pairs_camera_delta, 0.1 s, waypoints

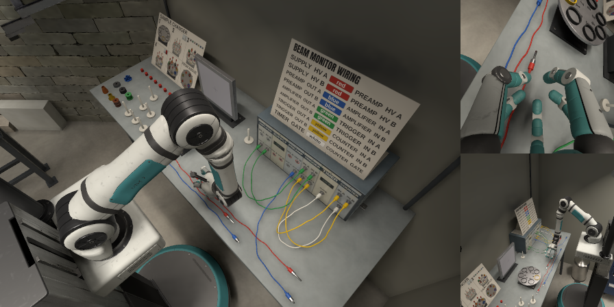R -96 107 1143, -37 -10 92, 92 -18 35, 42, tips 0 -29 146, 28 -9 146, 17 23 146, -17 23 146, -28 -9 147. Base. Camera 1064, -7 -56 -82

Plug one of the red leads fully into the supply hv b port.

position x=-4 y=+6 z=+9 rotation rx=-0.6 ry=-4.1 rz=-7.1 grip=-1 thumb thumb_x=+0 thumb_y=+0 thumb_z=+0 index index_x=+0 index_y=+0 index_z=+0 middle middle_x=+0 middle_y=+0 middle_z=+0 ring ring_x=+0 ring_y=+0 ring_z=+0 little little_x=+0 little_y=+0 little_z=+0
